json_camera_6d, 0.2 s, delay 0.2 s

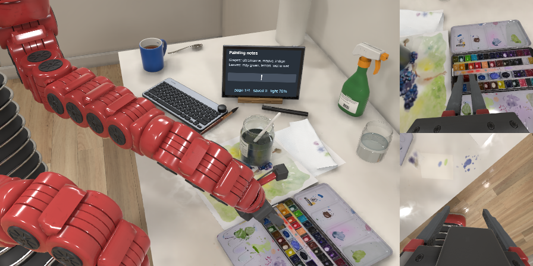R -102 332 664, 2 74 68, -52 59 -62, 80. L 172 192 896, 50 44 74, 45 60 -66, 14. Camera 1528, -2 -74 -68
{"right": {"position": [-0.102, 0.332, 0.664], "rotation": [0.852, 0.341, -0.396, -0.522, 0.586, -0.620], "gripper": 0.080}, "left": {"position": [0.172, 0.192, 0.896], "rotation": [0.735, -0.671, -0.100, 0.454, 0.597, -0.661], "gripper": 0.014}}

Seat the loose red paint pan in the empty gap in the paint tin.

{"right": {"position": [-0.101, 0.332, 0.665], "rotation": [0.852, 0.342, -0.396, -0.523, 0.585, -0.620], "gripper": 0.080}, "left": {"position": [0.172, 0.191, 0.897], "rotation": [0.734, -0.671, -0.101, 0.455, 0.597, -0.661], "gripper": 0.000}}
